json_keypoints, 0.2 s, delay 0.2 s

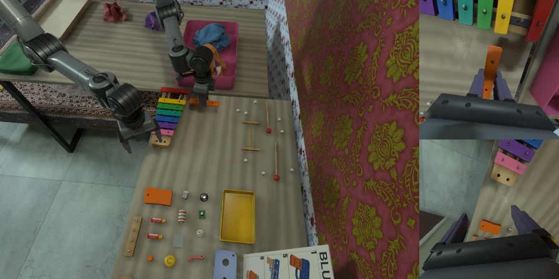R 533 32 945, 0 0 -100, 0 100 0, 94. L 386 311 876, 1 1 -100, -81 58 0, 24. Base. Camera 1015 58 1618, -50 22 -84, 41 91 0
{"right": {"points": [533.3, 31.7, 1065.3, 533.2, -25.2, 945.2, 533.2, 88.8, 945.3]}, "left": {"points": [384.3, 310.0, 996.2, 367.6, 324.3, 876.2, 403.4, 298.7, 876.2]}, "base": [0.0, 0.0, 0.000]}

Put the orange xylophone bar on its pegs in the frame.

{"right": {"points": [533.2, 31.7, 1065.1, 533.2, -25.3, 945.1, 533.2, 88.7, 945.1]}, "left": {"points": [338.8, 271.7, 1004.8, 330.9, 278.0, 884.8, 347.4, 266.8, 884.8]}, "base": [0.1, 0.0, 0.000]}
